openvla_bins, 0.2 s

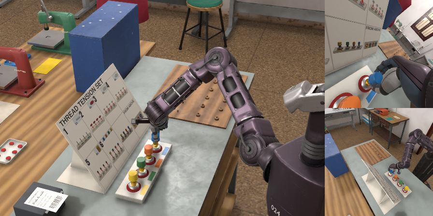R -24 103 1696, 2 82 57, 3 -57 82, 24, tips 10 20 104, 21 57 106, 5 56 105, -8 34 48, -18 34 44. Base. Camera 1127, -2 -82 -57

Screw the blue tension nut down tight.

128 128 128 128 129 129 108 128 122 128 128 134 128 128 134 128 128 128 128 128 128 128 128 128 128
